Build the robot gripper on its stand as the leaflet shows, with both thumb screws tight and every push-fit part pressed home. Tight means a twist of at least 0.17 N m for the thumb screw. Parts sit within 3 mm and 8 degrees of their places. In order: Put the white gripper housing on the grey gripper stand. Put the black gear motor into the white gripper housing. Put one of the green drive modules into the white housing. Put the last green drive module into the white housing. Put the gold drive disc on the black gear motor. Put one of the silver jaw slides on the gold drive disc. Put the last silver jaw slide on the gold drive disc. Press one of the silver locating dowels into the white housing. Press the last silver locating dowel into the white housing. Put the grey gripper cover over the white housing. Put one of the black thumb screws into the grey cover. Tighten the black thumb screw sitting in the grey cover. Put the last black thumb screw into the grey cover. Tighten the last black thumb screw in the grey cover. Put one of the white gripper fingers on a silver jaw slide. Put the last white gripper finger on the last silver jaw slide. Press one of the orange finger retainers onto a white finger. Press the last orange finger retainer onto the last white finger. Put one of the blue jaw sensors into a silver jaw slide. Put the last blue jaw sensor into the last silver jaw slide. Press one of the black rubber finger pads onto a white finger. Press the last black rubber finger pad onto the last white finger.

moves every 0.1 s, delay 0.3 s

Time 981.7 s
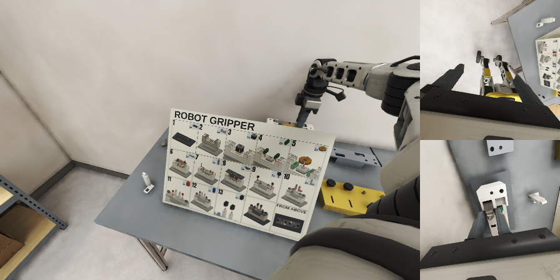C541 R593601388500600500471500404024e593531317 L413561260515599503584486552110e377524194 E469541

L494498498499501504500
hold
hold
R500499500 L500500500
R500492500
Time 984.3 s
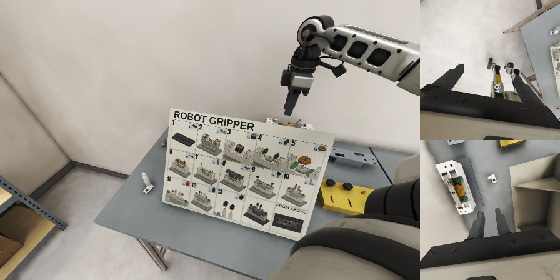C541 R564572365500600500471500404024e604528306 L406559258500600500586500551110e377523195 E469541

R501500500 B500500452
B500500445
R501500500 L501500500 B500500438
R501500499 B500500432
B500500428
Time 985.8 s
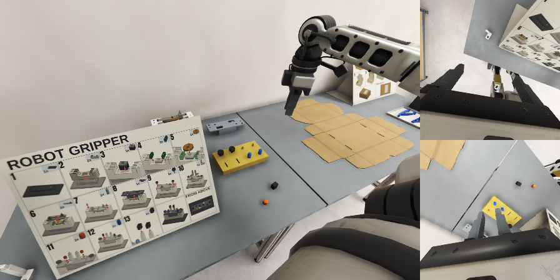C542 R564572364500600500471500404024e604528305 L406559258500600500586500551110e377523195 E469541

B500500444
R499500500 B500500451
B500500459
B500500468
R499500500 B500500477
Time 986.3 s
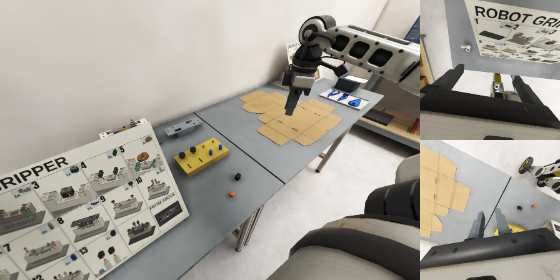C542 R564572364500600500471500404024e604528305 L406559258500600500586500551110e377523195 E469541

L499500499 B500500486
R498500501
hold
hold
hold
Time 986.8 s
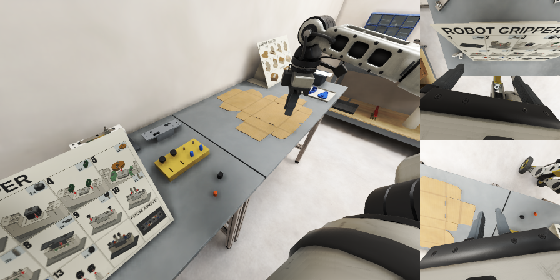C542 R564572364500600500471500404024e604528306 L406559258500600500586500551110e377523195 E469541

hold
E508500
E528500
E558500
E591500
E619500
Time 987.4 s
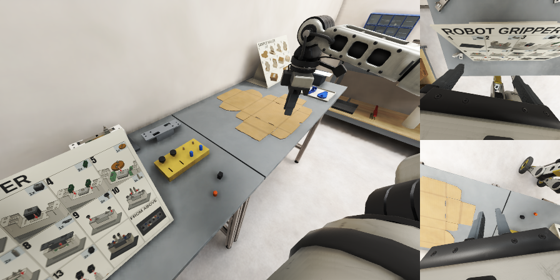C541 R564572364500600500470500405024e604528305 L406559258500600500587500550110e377523195 E469541

E640500
E651500
E653500
E644500
E625500
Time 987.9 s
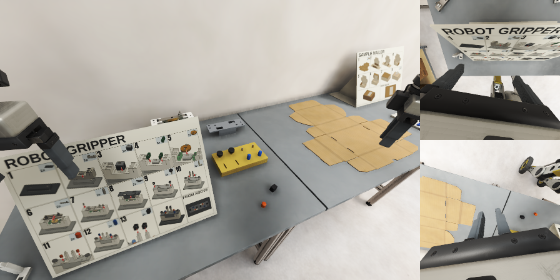C542 R621572318500600500429500430024e628528247 L431559299500600500600500504110e376523257 E497541

E597500
E563500
hold
hold
hold
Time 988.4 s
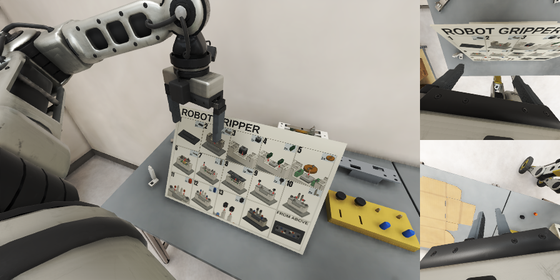C542 R650572213500600500400500496024e608528155 L497559326500600500576500435110e428523333 E539541

hold
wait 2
L499500501
L494503505500498500500
L486507510500494500500
L476512518500490500500
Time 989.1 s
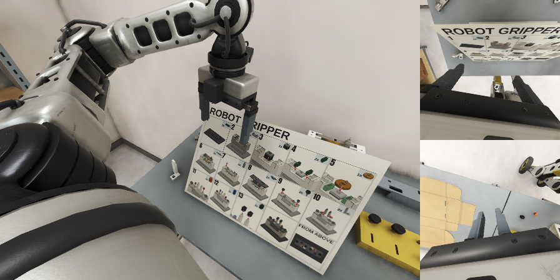C542 R647572196500600500400500507024e599528144 L508559326500600500568500427110e440523340 E546541

L468517526500487500460
L463520533500486500460
L462523538500486500460
L465524541500486500460
L470525544501486500462
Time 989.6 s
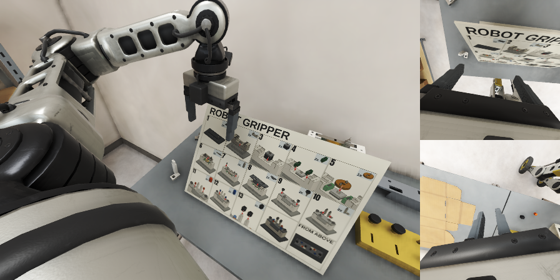C542 R647572196500600500400500507024e599528144 L499564333500600500578500437110e429527336 E546541

L477526547501486500500
L484526550500486501500
L496525553500485501500
L508525553501484500500
L516527551501483500500e534502523
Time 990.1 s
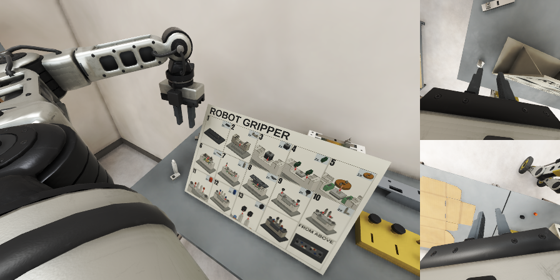C542 R647572196500600500400500507024e599528144 L482577357500600500592500460032e416531328 E546541

L519530548501483500500e539502523
L519535543501485500500
L517540535502487500500
L512541523501492500500
L508537513501496499500
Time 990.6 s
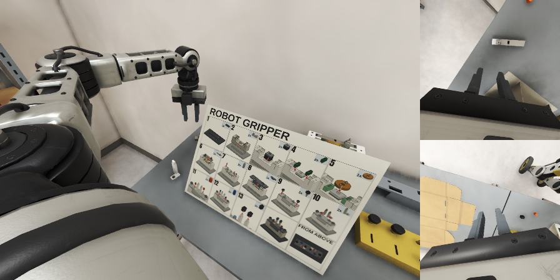C542 R647572196500600500400500507024e599528144 L485593384500600499599500489032e431532337 E546541

L505528505
L503519501
L502510500
hold
L501500500
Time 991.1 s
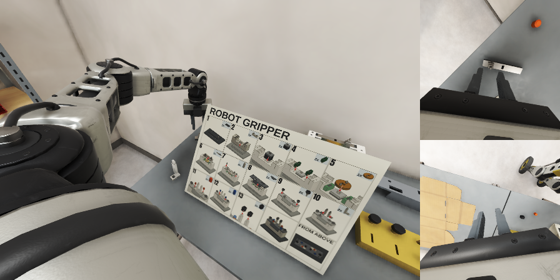C542 R647572195500600500400500507024e599528143 L490612395500600500600500503032e445539342 E546541

hold
L500501500
L500508500
L499515500
L499517500
L499514500500499500500
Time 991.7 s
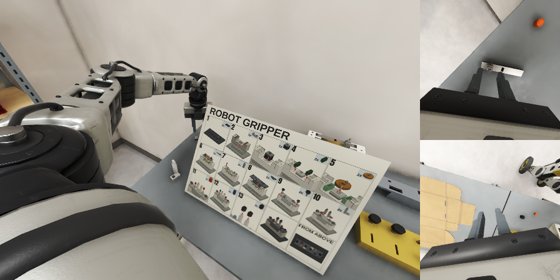C542 R647572196500600500400500507024e599528144 L490615396500600500600500503032e446540342 E546541

L500511500
L501508500
hold
L500501500
L500500500500500500468
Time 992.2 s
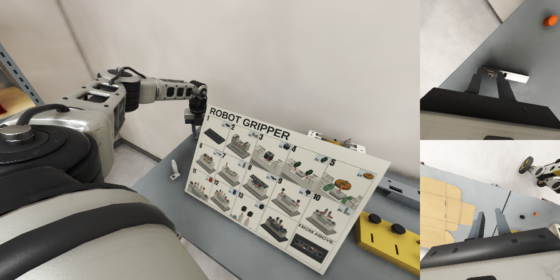C542 R647572196500600500400500507024e599528144 L490622396500600500600500504032e448543342 E546541

hold
L500500500
hold
hold
hold
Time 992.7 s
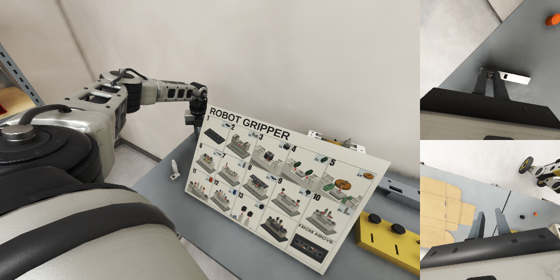C542 R647572196500600500400500507024e599528144 L490623396500600500600500504015e449544342 E546541

L499491500
L497480500
L489467500
L478458500
L464458501500500500500
L453463501
L448468501
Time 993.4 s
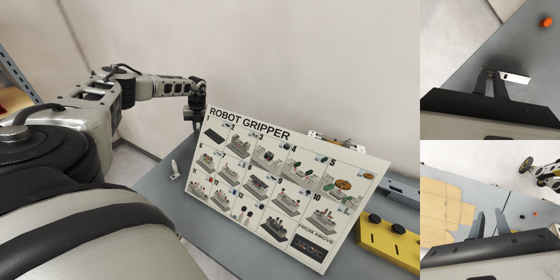C542 R647572195500600500400500507024e599528143 L488616395500600500600500503016e445540341 E546541

L448472501
L453477501
L461480501
L472486501
L482491500
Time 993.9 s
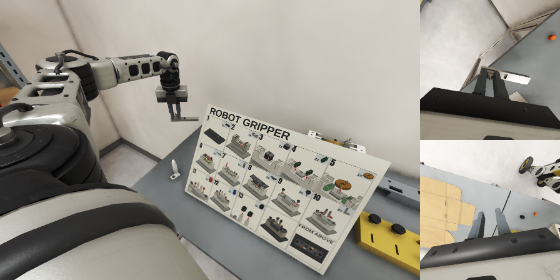C542 R647572196500600500400500507024e599528144 L463596396500600500600500503016e427533335 E546541

L491495500
hold
hold
hold
B500500498
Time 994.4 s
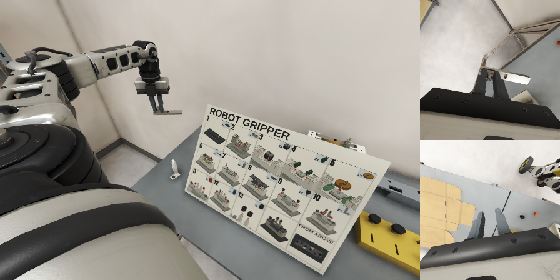C542 R647572196500600500400500507024e599528144 L449590397500600500600500503016e420532331 E546541

B500500491
B500500481
L501499500 B500500470
R500500499 L502499500 B500500460
B500500451
R500500499 B500500444
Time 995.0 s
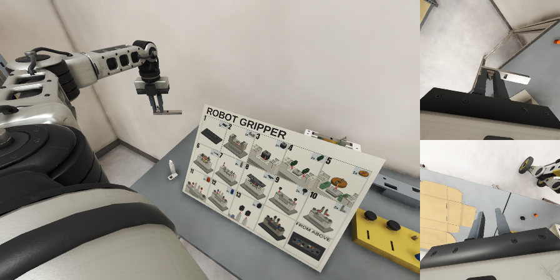C542 R647572195500600500400500507024e599528143 L449590397500600500600500503016e421532331 E546541

L501499500 B500500437
R500500499 B500500431
B500500427
B500500423
R500500499 B500500421
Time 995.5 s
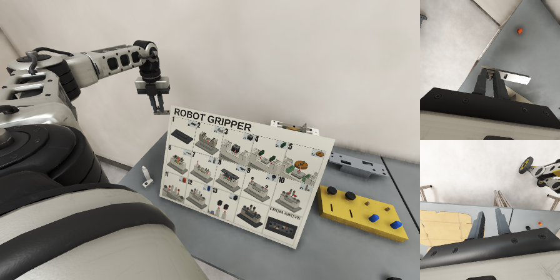C542 R647572195500600500400500507024e599528143 L450590397500600500600500503016e421532331 E546541

L501500500 B500500420
B500500422
B500500424
B500500427
B500500431
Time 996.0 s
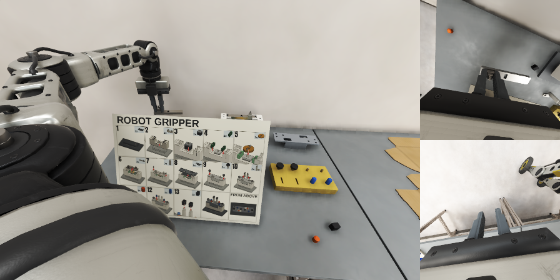C542 R647572195500600500400500507024e598528143 L450590397500600500600500503016e421532331 E546541

B500500438
L499499500 B500500445
R500500501 B500500453
L499499500 B500500461
B500500471
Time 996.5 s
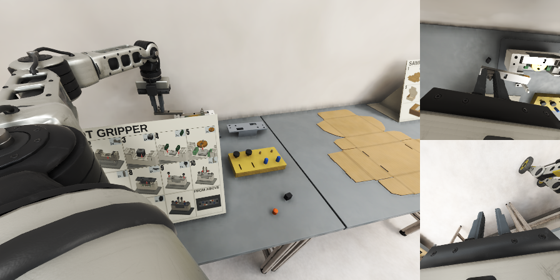C542 R647572195500600500400500507024e598528143 L450590397499600500600501503016e421532331 E546541

R500500501 L499499499 B500500481
B500500492
R500500501 L498500500500500499500
L499500500
hold
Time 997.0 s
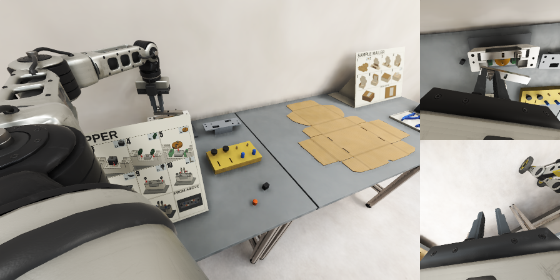C542 R647572195500600500400500507024e598528143 L450590397499600500600501503016e421532331 E546541

hold
L499506499500490500500
L498513499500480500500
L498516500500479500500
L499514500500483500500
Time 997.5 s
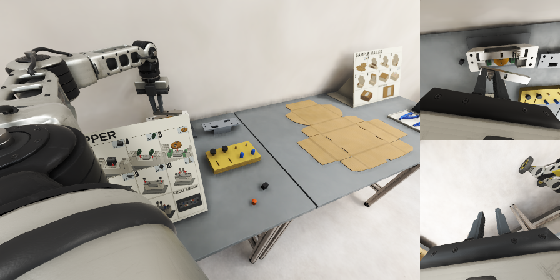C542 R647572195500600500400500507024e599528144 L450590397500600500600500503016e420532331 E546541

L500508500500490500500
hold
hold
hold
hold
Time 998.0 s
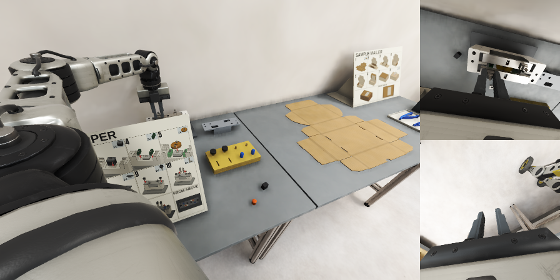C542 R647572195500600500400500507024e599528143 L449597397500600500594500534016e421533331 E546541

L500501499500500499500
L500503499
L500504499
L500505500
L500505500
L500505500
L500505500
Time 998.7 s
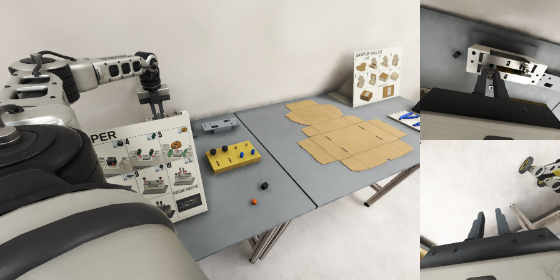C542 R647572195500600500400500507024e599528144 L449598396500600500594500534016e421533331 E546541

hold
hold
L501500500500500500510
hold
hold
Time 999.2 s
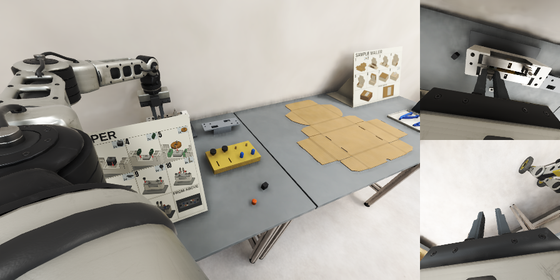C542 R647572196500600500400500507024e599528144 L449600396500600500594500534016e421534331 E546541

hold
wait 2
L500491500
L500482500
L504476499
L512476497
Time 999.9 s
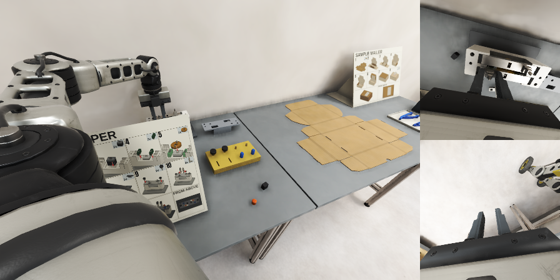C542 R647572195500600500400500507024e599528144 L449600396500600500594500534026e421534331 E546541

L528487494
L543500491
L555509489
L560513488
L561515487
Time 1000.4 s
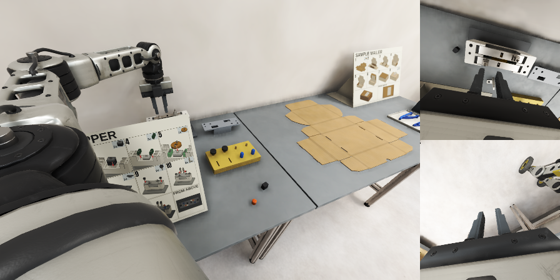C542 R647572196500600500400500507024e599528144 L455590395500600500594500534026e421532331 E546541

L561515487e531503515
L561515488
L561514488
L561515487
L561515488
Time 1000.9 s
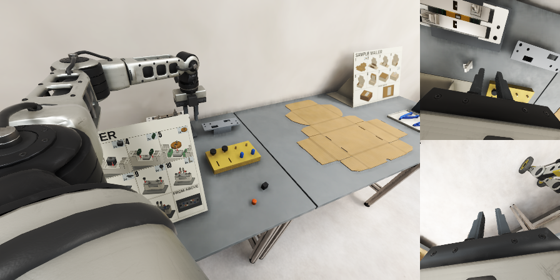C542 R647572195500600500400500507024e599528144 L487597388500600499594500534026e435535339 E546541

L561514488
L559514488
L551514489501500500500
L542514491
L527515494
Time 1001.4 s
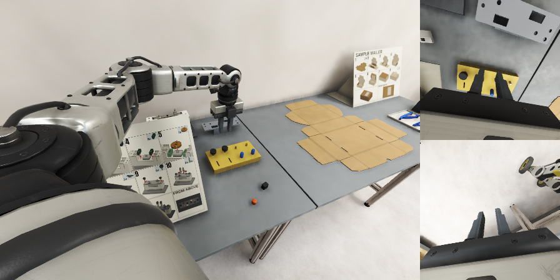C542 R647572195500600500400500507024e599528144 L520605381500600499594500534026e459539344 E546541

L514514497
L505509499
hold
hold
hold
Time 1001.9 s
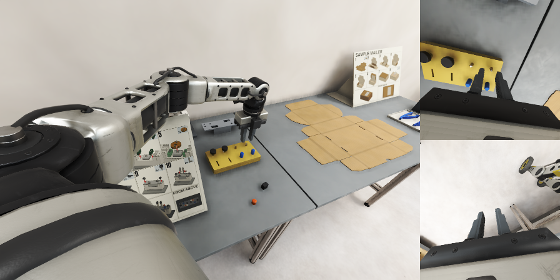C542 R647572196500600500400500507024e599528144 L539613376500600500594500534026e478544342 E546541

hold
Le501491501
Le504484502
L501499500e505482501
Le505483500
Le507484500
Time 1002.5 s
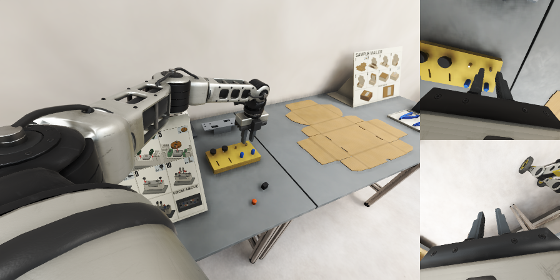C542 R647572195500600500400500507024e599528144 L540614376500600500594500534026e478543342 E546541

Le506484499
Le507484499
Re499500500 Le508485498
Le508486497
Le510485496
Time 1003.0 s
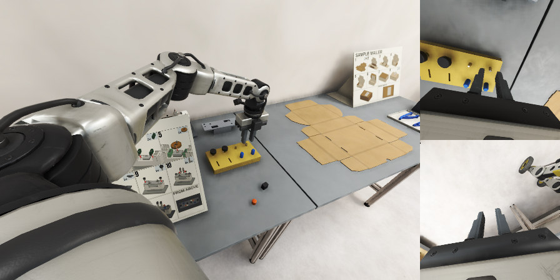C542 R647572196500600500400500507024e599528144 L540614376500600500594500534026e482534342 E546541

Le512486496
Le511489496
L500500501e509490495
Le506493496
hold
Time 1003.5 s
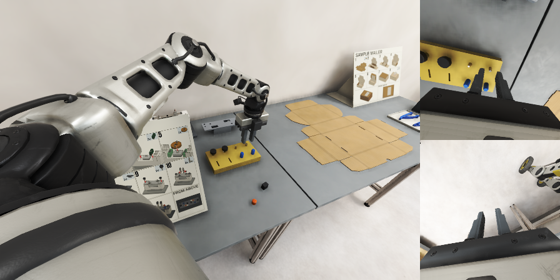C542 R647572196500600500400500507024e599528144 L540614376500600500594500534026e488525340 E546541

hold
hold
L499508500e498509502
L499514500e497514502
L500514501e498514501
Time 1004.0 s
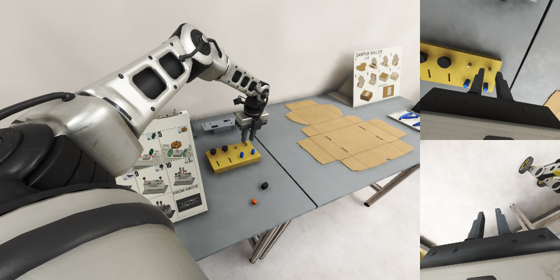C542 R647571195500600500400500507024e599528144 L540613377500600500594500534026e490523339 E546541

L501510500
L500505500
hold
L500501500
L500501499500500500475
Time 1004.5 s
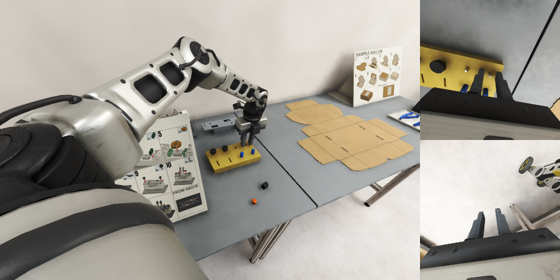C542 R647571195500600500400500507024e599528144 L540619377500600500594500534026e489528340 E546541

hold
hold
hold
hold
hold
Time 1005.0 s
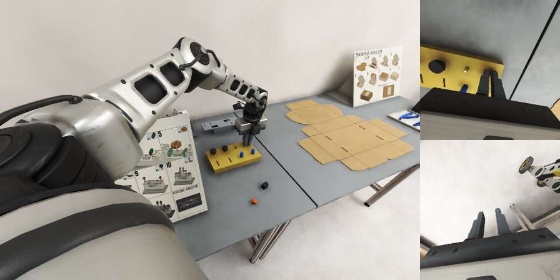C542 R647571196500600500400500507024e599528144 L540619377500600500594500534007e489528340 E546541

L500491500e496497502
L498482501e489494504
L488475503e478488506
L475473505e464488508
L459475508e449494509
L446480512e441502507
L440482514e440501501
